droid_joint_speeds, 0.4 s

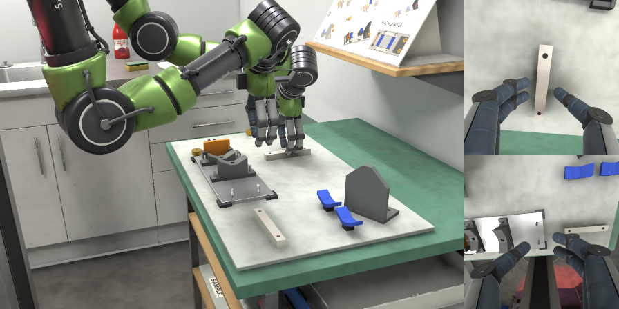R joints -14 3 110 39 -100 115, 460 -58 162, 0 0 -100, 0 -100 0, 33, tips 0 -26 145, 12 24 147, -12 25 147. L joints -15 29 53 -38 -94 -73, 614 147 43, 0 0 -100, -1 100 0, 34, tips 0 26 145, 12 -25 147, -12 -25 147. Torso joints 765. Base. Camera 149 -922 487, 26 89 -37, 96 -29 -3

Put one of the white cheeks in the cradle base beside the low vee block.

[0.00, 0.00, 0.00, 0.00, 0.00, 0.00, 0.74, 0.000, 0.000, 0.000, 0.000, 0.000, 0.000, 0.000, 0.000, 0.000, 0.00, 0.02, -0.09, 0.00, 0.06, 0.04, 0.73, 0.000, 0.000, 0.000, 0.000, 0.000, 0.000, 0.000, 0.000, 0.000, 0.000, 0.000, 0.000, 0.000]
